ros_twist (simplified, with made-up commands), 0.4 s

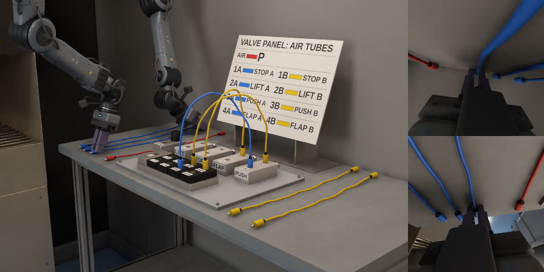R 95 27 16, -25 -26 -93, 73 -68 0, 13. L 401 353 18, 55 58 -60, -72 69 0, 14. Base. Camera 638 -1510 472, -12 96 -25, 99 12 -1

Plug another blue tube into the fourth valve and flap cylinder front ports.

right_twist: {linear: {x: -0.010, y: -0.022, z: 0.090}, angular: {x: 0.36, y: -0.32, z: 0.00}}
right_gripper: {position: 0.000}
left_twist: {linear: {x: -0.029, y: -0.030, z: 0.088}, angular: {x: -0.33, y: 0.32, z: 0.06}}
left_gripper: {position: 0.000}
cmd_vel: {linear: {x: 0.000, y: 0.000}, angular: {z: 0.000}}
